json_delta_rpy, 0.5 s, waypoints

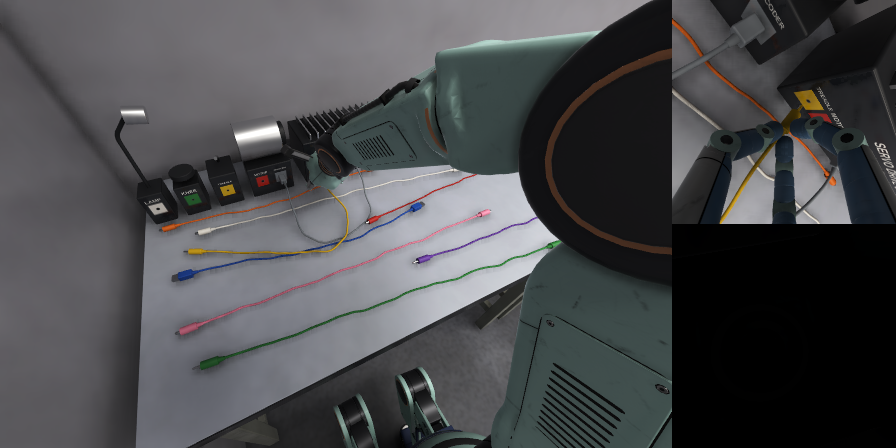R 593 24 55, 67 -4 -74, 32 -88 34, 7, tips 0 -10 147, 13 8 146, -8 5 147. Base. Camera 89 181 466, 62 -24 -75, -37 -93 0

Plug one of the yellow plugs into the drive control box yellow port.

{"arm": {"position": {"x": 1.9, "y": -0.9, "z": 2.6}, "rotation": {"roll": 0.2, "pitch": -1.4, "yaw": 1.3}, "grip": 0.00, "thumb": {"thumb_x": 0.0, "thumb_y": 2.5, "thumb_z": -1.0}, "index": {"index_x": -0.1, "index_y": -0.1, "index_z": 0.0}, "middle": {"middle_x": 3.4, "middle_y": -4.1, "middle_z": -2.1}}}
